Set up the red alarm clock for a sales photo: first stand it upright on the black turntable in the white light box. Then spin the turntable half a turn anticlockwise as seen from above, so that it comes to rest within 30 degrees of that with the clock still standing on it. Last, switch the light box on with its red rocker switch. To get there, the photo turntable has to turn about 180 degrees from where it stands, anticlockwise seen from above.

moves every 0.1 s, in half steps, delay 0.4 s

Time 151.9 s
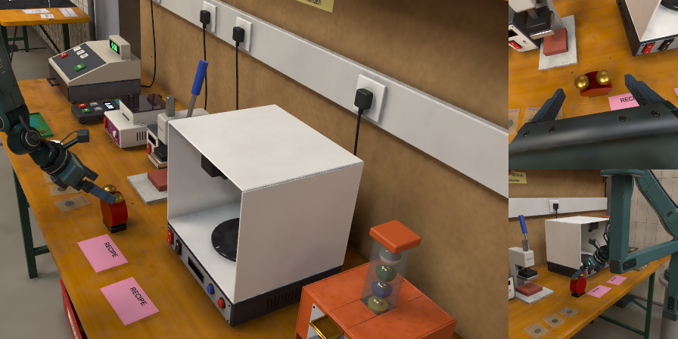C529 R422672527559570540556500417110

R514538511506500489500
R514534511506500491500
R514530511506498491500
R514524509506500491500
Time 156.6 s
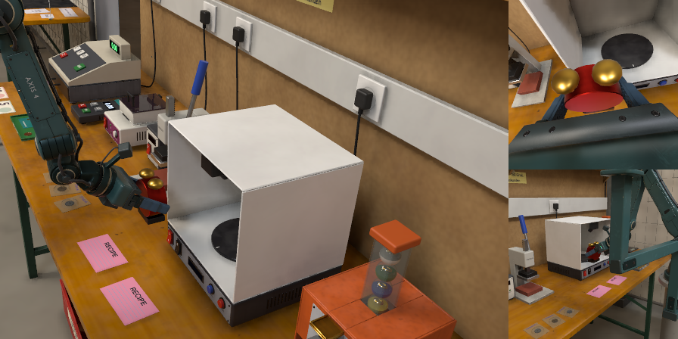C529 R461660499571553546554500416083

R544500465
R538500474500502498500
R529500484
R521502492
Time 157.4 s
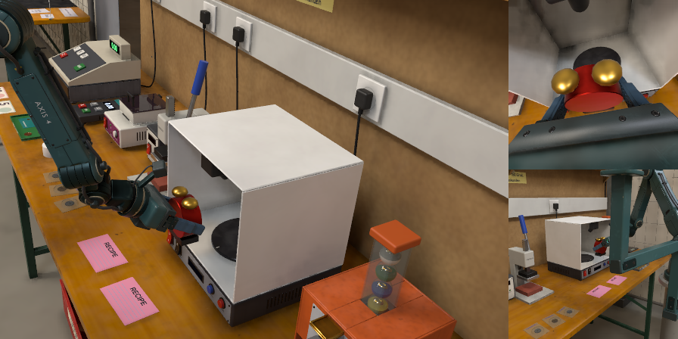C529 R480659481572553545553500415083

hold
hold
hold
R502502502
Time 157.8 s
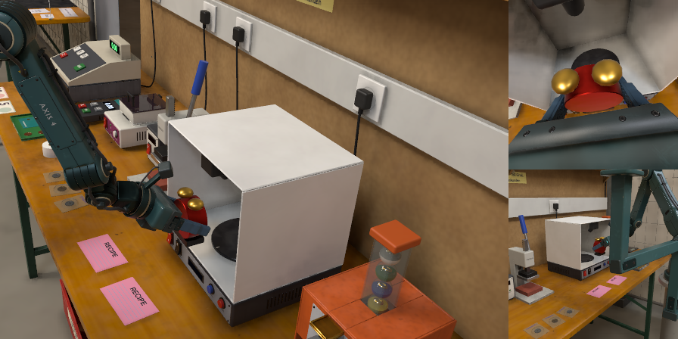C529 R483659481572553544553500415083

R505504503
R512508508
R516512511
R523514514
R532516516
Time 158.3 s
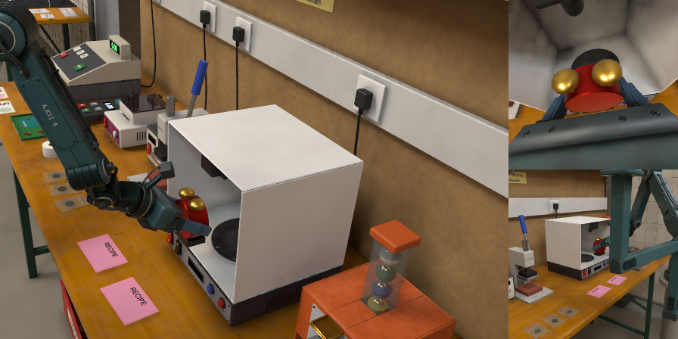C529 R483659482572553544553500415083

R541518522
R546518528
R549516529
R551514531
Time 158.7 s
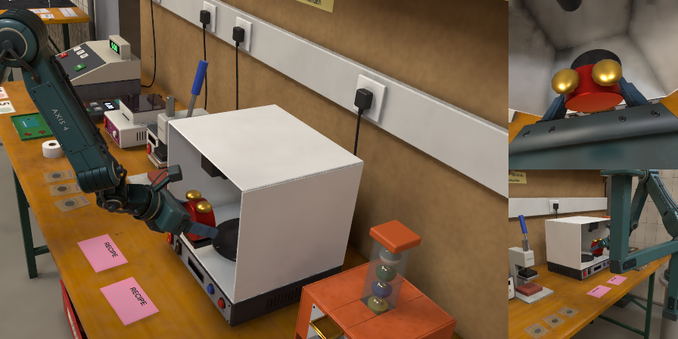C529 R487662484572553545553500415083

R551510531
R549508529
R541506524
R537504523
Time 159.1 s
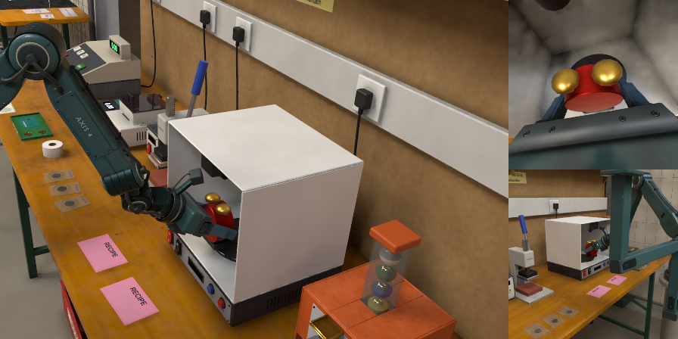C529 R497666490572553545553500415083

R532500520
R528502517
R523500512
R516502509
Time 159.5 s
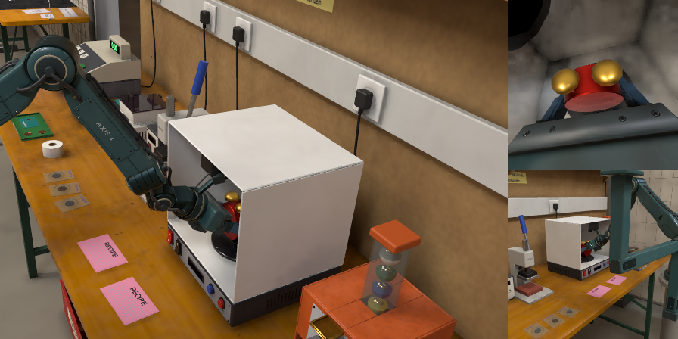C529 R507668496572553544553500415083

R511504506
R507506505
R503506504
R500506502
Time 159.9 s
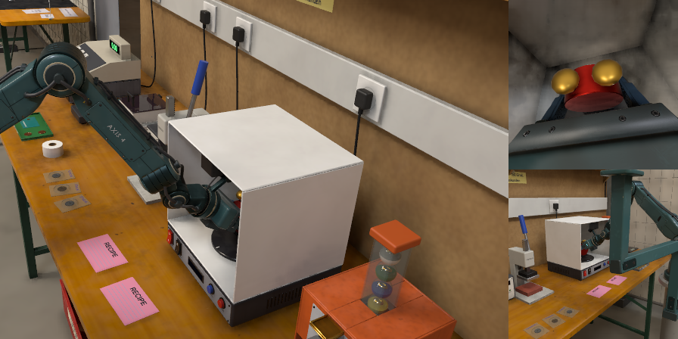C529 R513668499572553545553500415083

R500506502
R500504500
R500502500
R500504500
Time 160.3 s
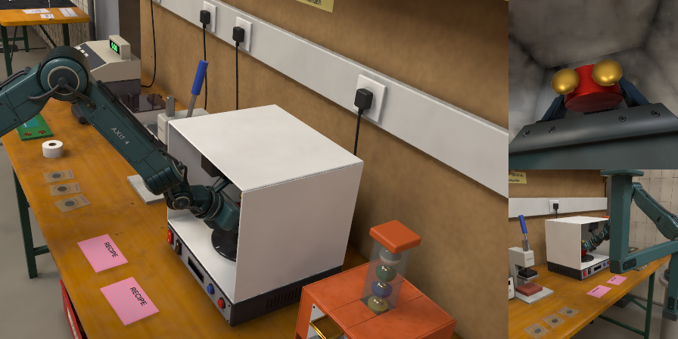C529 R514670500572553544553500415083

R500504500
hold
hold
R500504500500500500527
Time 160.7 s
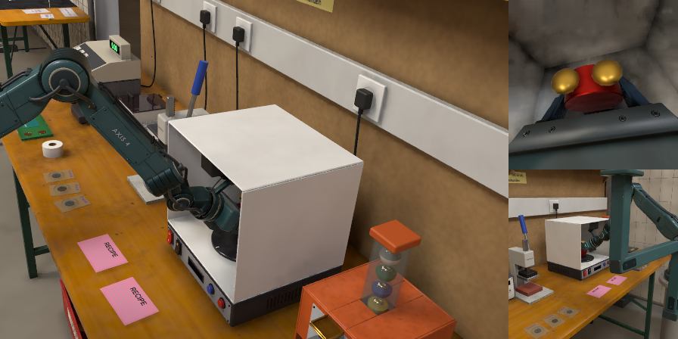C529 R514670500572553545553500415083

hold
hold
hold
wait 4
R497500496
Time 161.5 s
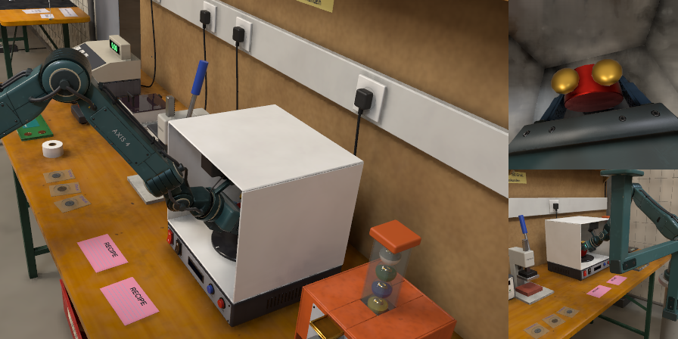C529 R514671500572553545553500415097

R491500494
R482500489500500502500
R472500483498500502500
R465498478498500502500
R461498477498500502500
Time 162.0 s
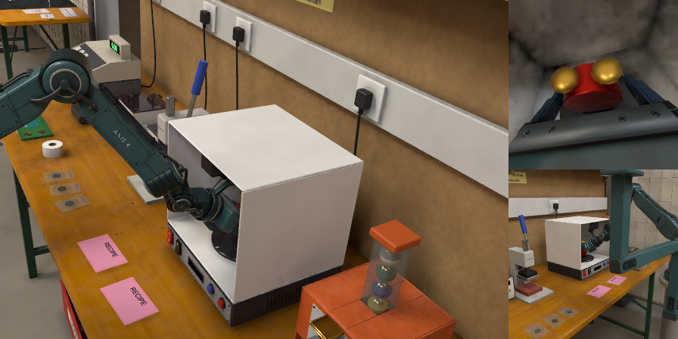C529 R514671500572553545553500415110

R463498479498500502500
R468498484498500502500
R477498488498500502500
R486500493
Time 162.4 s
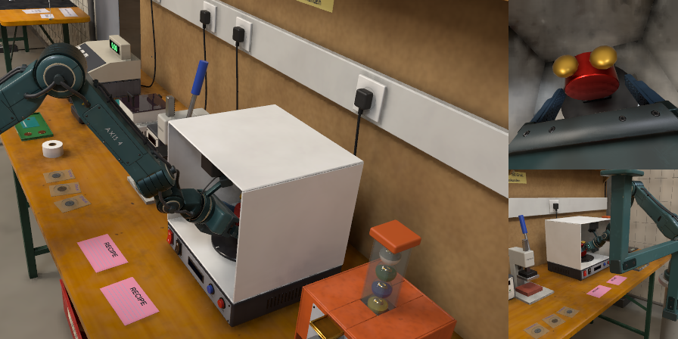C529 R509671497572554544553500415110

hold
hold
R500500500
hold
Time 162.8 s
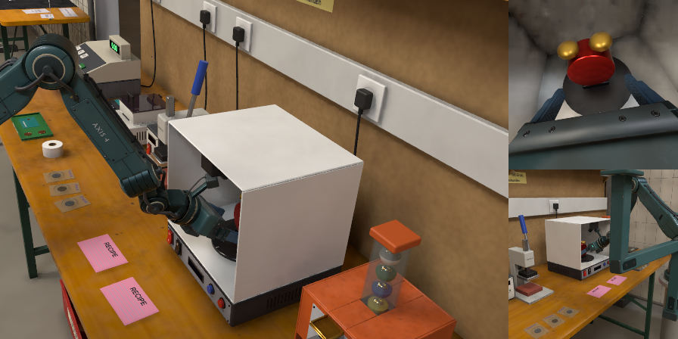C529 R502670493571555544553500415110

hold
R496500503500500500460
R495500507500500500460
R490502512500500502460
R487502517500500502460
R482502522498500500460
R480502524498500500460
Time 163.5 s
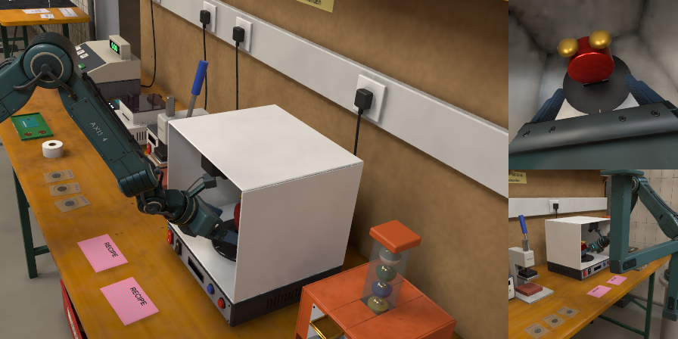C529 R501670493571556544553500415110

R481502526500500500460
R481504528500500502466
R485506527498500502500
R491506524
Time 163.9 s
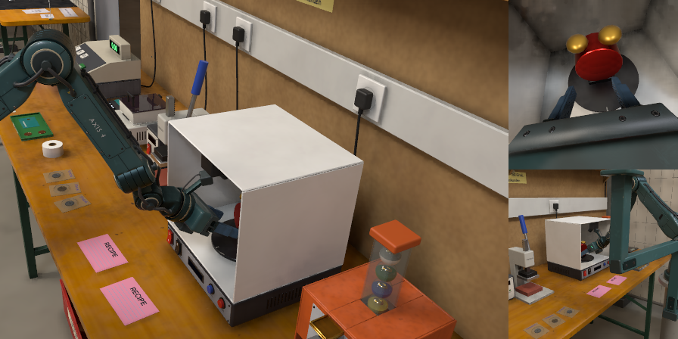C529 R498671496570556543553500415056

R496506523498500502500
R500506522
R506508519498500502500
R510508518
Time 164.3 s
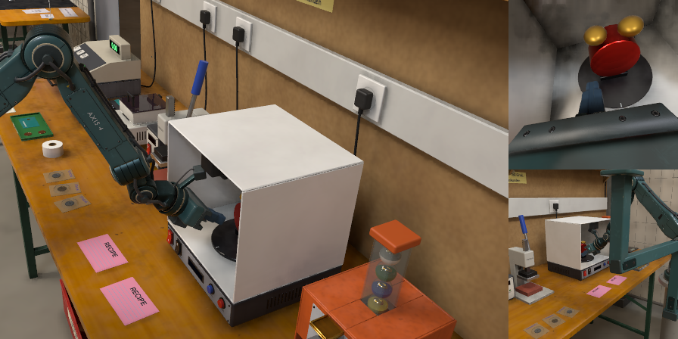C529 R495671502570557543552500415000

R516508517
R515508515498500502500
R519508515
R521508514498500502500
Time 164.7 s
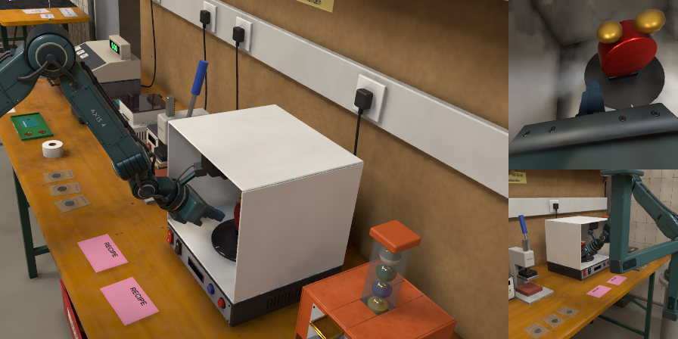C529 R495673507569559543552500415000

R519508513
R518506511
R514506507
R509506506498500502500
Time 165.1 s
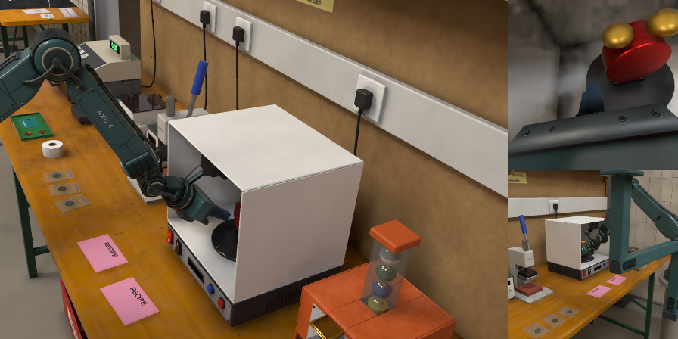C529 R498674510568560542552500415000

R507504505
R505504503
hold
hold
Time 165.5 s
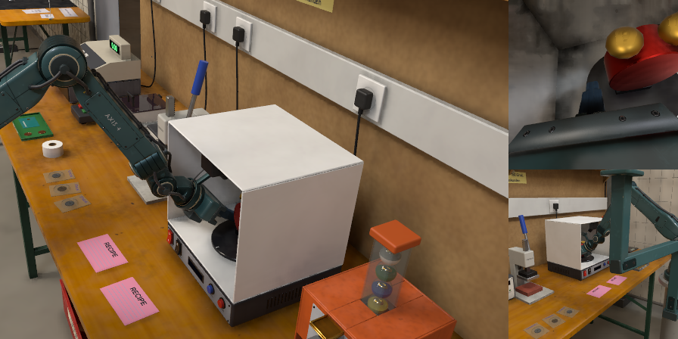C529 R502676512568561542552500415000

hold
R502502502
R502504502
R500508500
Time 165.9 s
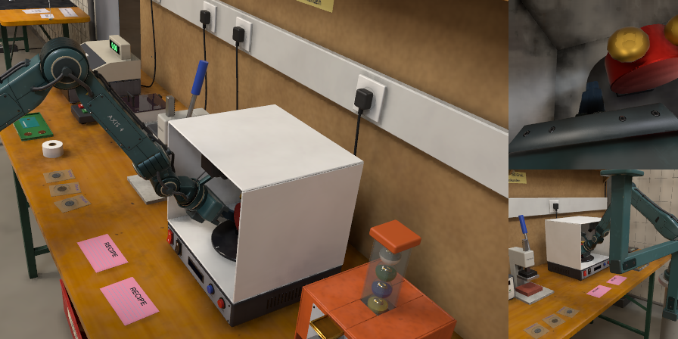C529 R503677513567562541552500415000

R500510500
R500510500
hold
hold
R498506498
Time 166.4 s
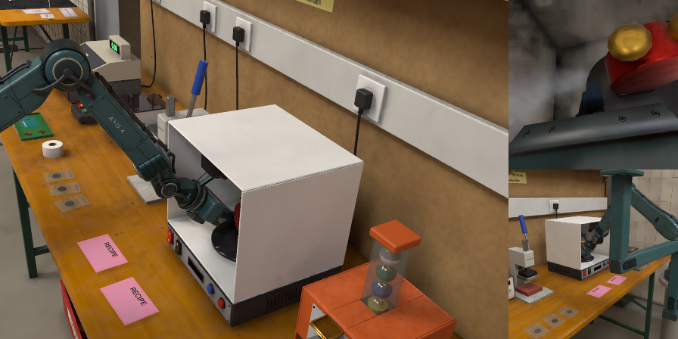C529 R503678513567562541552500415000

R496506499
R493506497
R491508496
R490508492
R488508490
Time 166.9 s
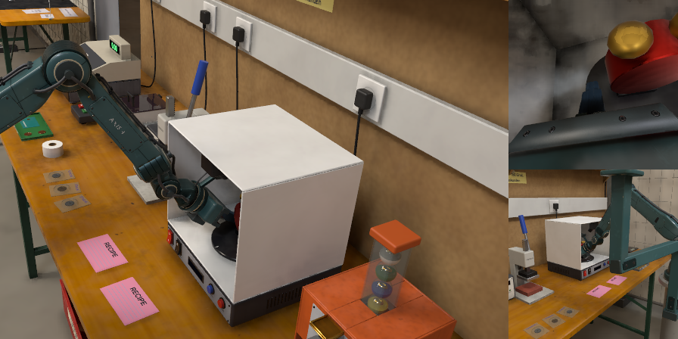C529 R503678513568561542552500415000

R486506489
R485506487
R484506483
R484506479
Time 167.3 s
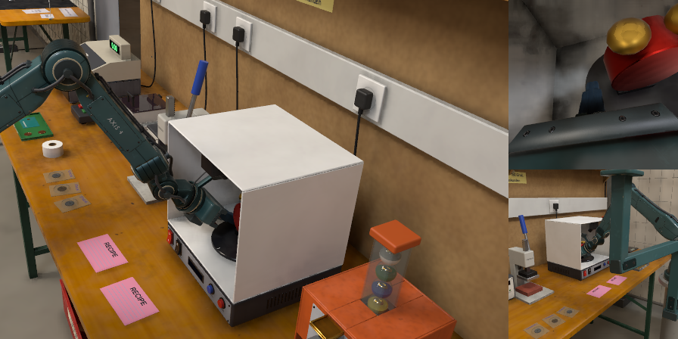C529 R502678512568561542553500415000

R483506477
R485506476
R487506476
R491506473
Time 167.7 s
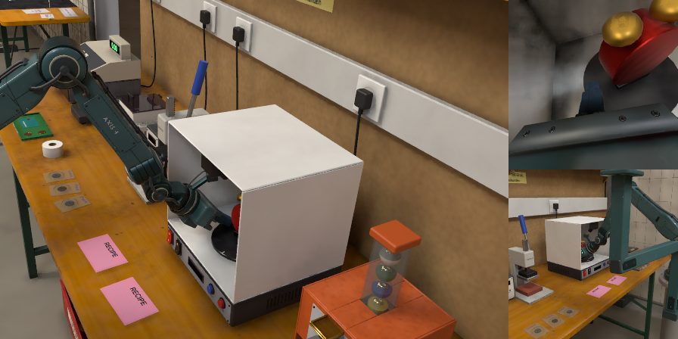C529 R499678510568561542552500415000

R493506473
R493506473
R495506473
R497506472
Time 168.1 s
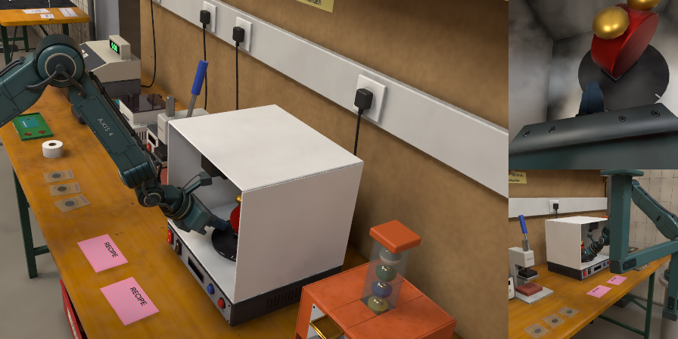C529 R496678505568561542552500415000

R499506472
R500506471
R505506473
R507506472
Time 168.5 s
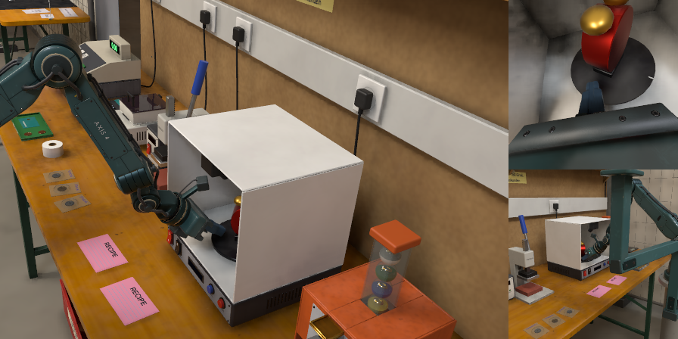C529 R495678499568561542553500415000

R507506474
R509506476
R512506477
R514506477
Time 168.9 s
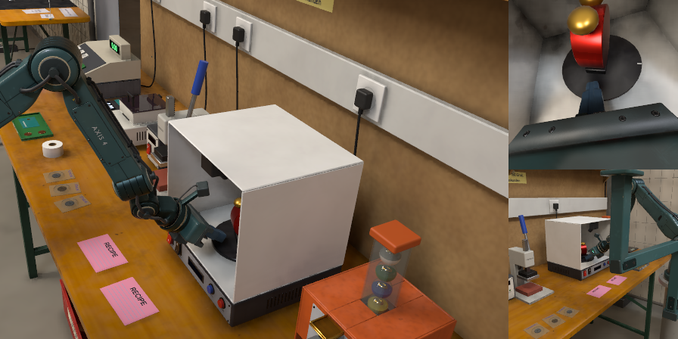C529 R496678494568561542552500415000

R516506478
R516506478
R519506482
R519506484
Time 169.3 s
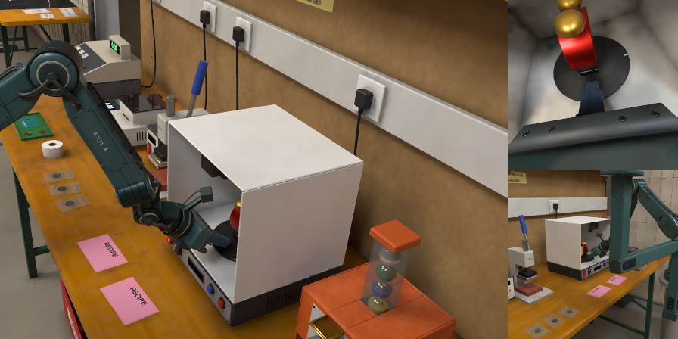C529 R499678489568561542552500415000

R521506484
R522506486
R522506489
R525506491
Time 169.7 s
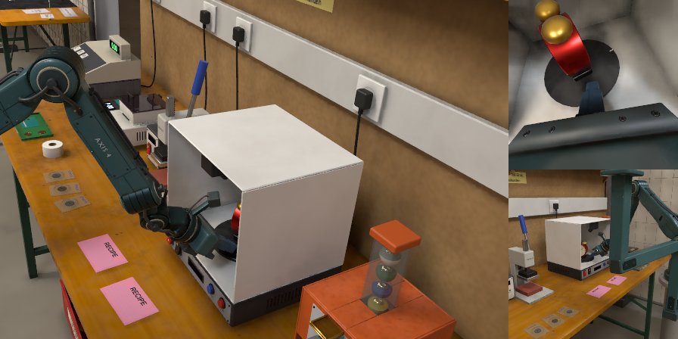C529 R503678485568561542553500415000

R525506493
R524506495
R524506497
R524506499
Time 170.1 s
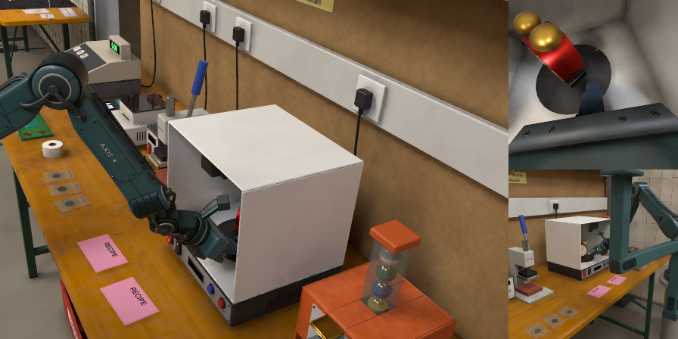C529 R508678483567561542553500415000

R525506503
R524506506
R520506506
R517506505
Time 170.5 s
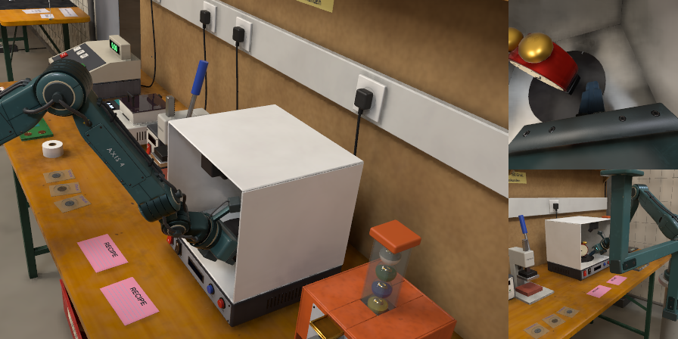C529 R513678482567561542553500415000

R513506506
R511506506
R509506504
R507506503
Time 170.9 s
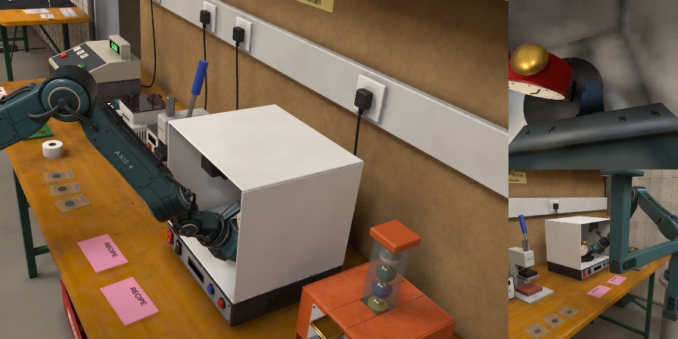C529 R518678483567561542553500415000

R504506501
R502506502
hold
hold
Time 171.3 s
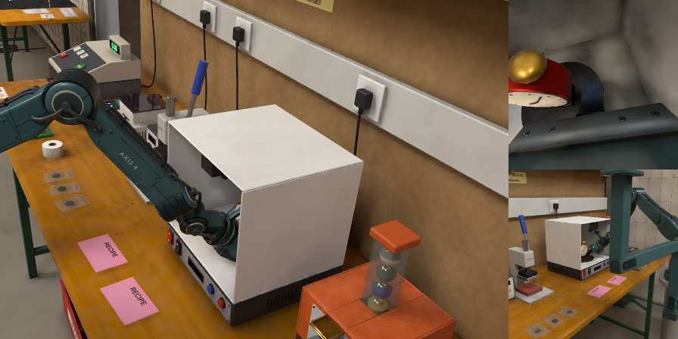C529 R521678484567561542553500415000

hold
R498504500
R498500500
R498496500
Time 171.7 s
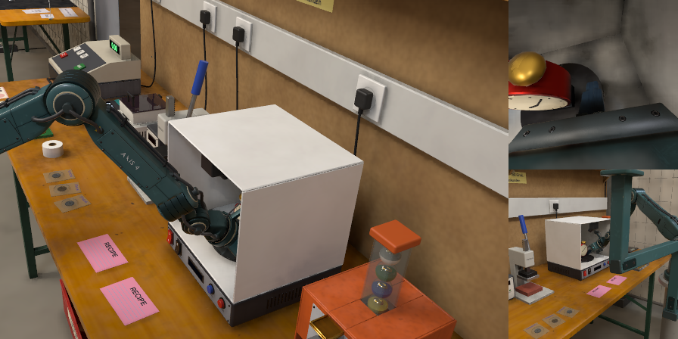C529 R521678484568561541552500415000

R500492500
R500490500
R500492500
R498494498
R497492496
R493490495
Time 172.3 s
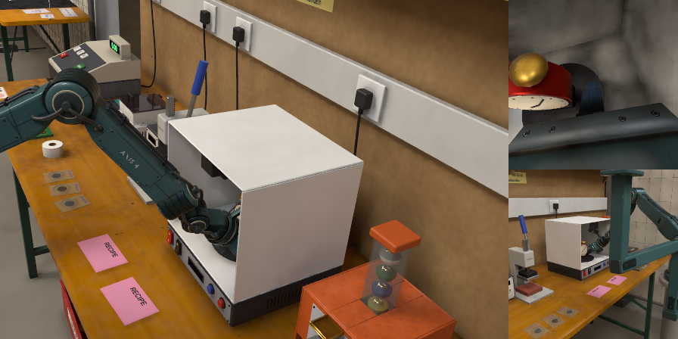C529 R521678484567561541552500415000

R489488494
R482488491
R473488487
R462492485
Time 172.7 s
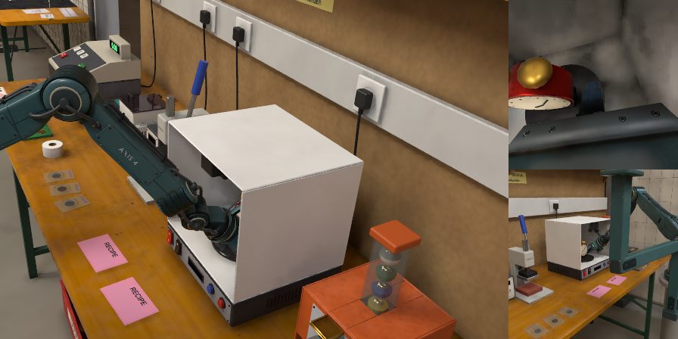C529 R521676484567562541552500415000

R452494483
R442498485
R433500491
R428504496
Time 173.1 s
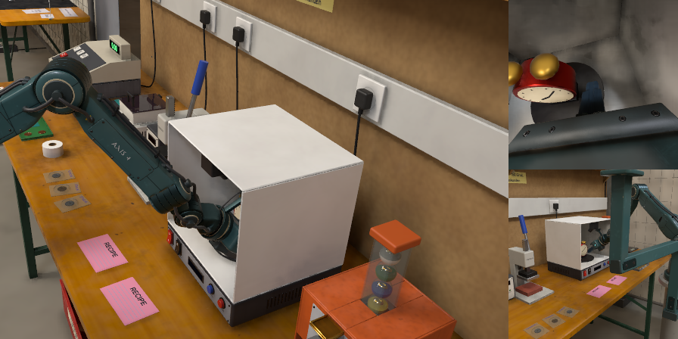C529 R517673482567562541552500415000

R425508501
R422510507
R419510514
R419516522
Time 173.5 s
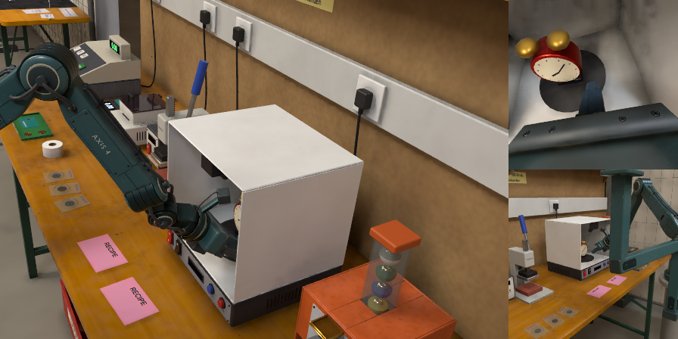C529 R505673479567561541552500415000

R422520528
R427524533
R430528538
R439530541
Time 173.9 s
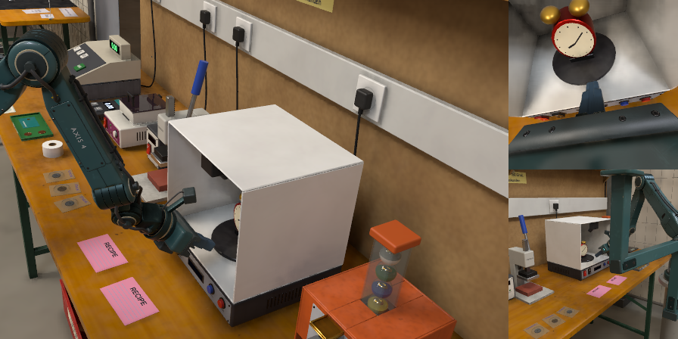C529 R490674480567561541552500415000

R443532544
R452534544
R460536545
R469536541
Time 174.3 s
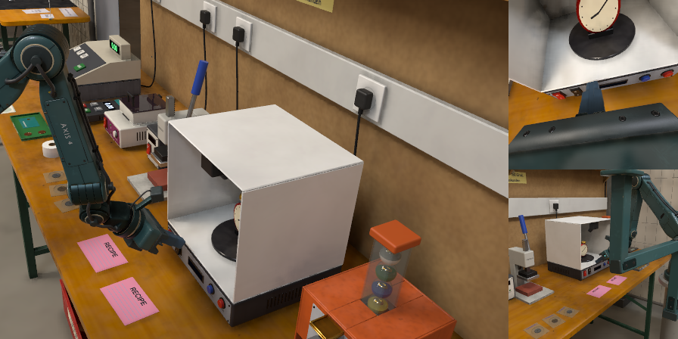C529 R472679487567561541552500415000

R478534535
R489530529
R496526523
R501518516
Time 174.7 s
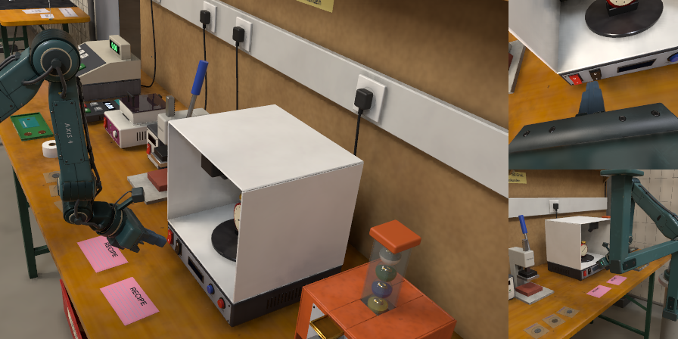C529 R462686497567561541552500415000

R505512513
R506508509
R507506505
R507502503
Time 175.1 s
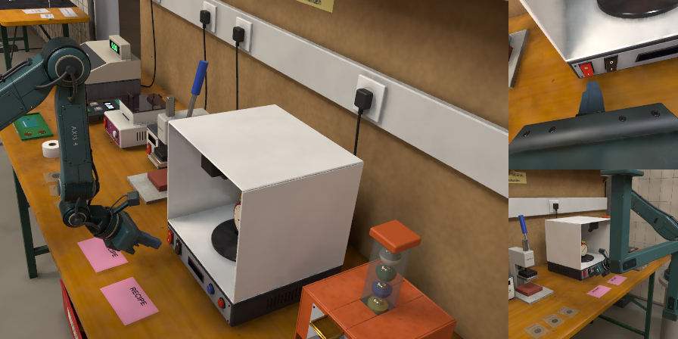C529 R459693503567561541552500415000

hold
R502500502
hold
hold
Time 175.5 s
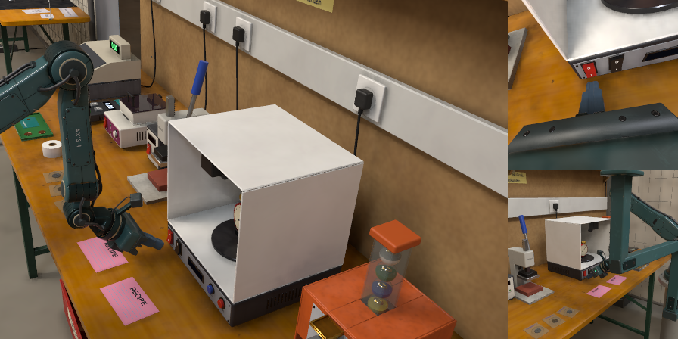C529 R460695505567561541552500415000

hold
hold
R502500502
R505500503
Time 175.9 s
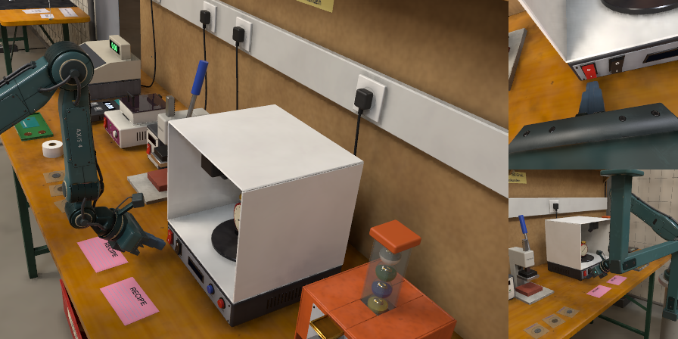C529 R461695505567562541552500415000

R507498505
R509498504
R509498506
R509500504
R507500505
R507500505
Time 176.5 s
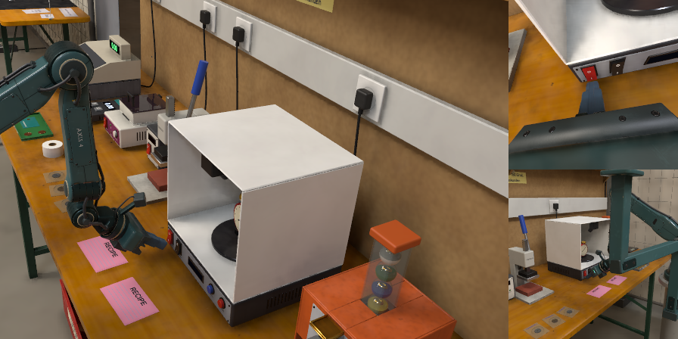C529 R461695506567562541552500415000

hold
hold
R502500502
R498500498500500500500
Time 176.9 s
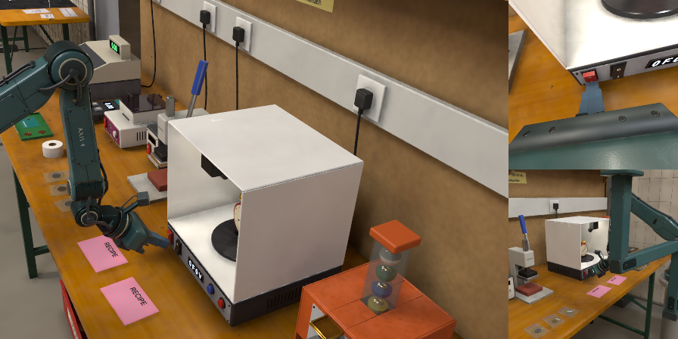C529 R463695507567562541552500415000

R489498494498500502500
R479496488497500505500
R472492483497500505500
R469486480497500507540
R468478480495500507540
R468470480495500507540
R470462481495500507540
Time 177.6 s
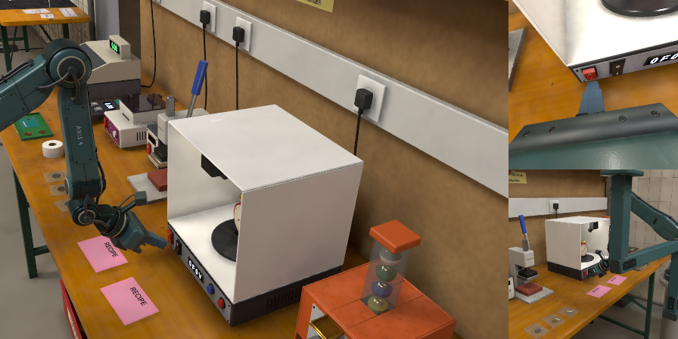C529 R461694506566563540552500415000

R472456483496500509540
R477450486496500509540
R479442486495500507540
R481438487495500507533
